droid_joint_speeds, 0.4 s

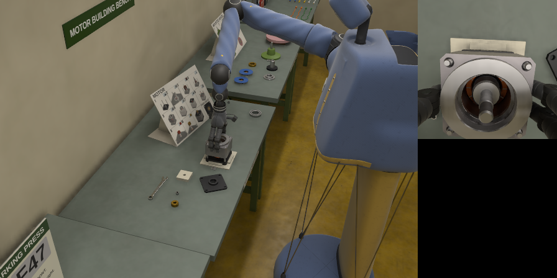R joints 103 27 -116 121 -67 -1 103, 611 -74 107, 1 0 -100, 20 98 0, 102, tips 0 -64 177, 15 60 178, -15 60 178. Torso joints 750. Base. Camera 417 1676 1319, 11 -82 -56, -99 -14 0

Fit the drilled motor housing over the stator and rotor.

[-0.07, -0.01, -0.05, -0.03, 0.04, -0.07, -0.03, 0.43, 0.000, 0.000, 0.000, 0.000, 0.000, 0.000, 0.000, 0.000, 0.000, -0.003, 0.000, 0.000, 0.000]
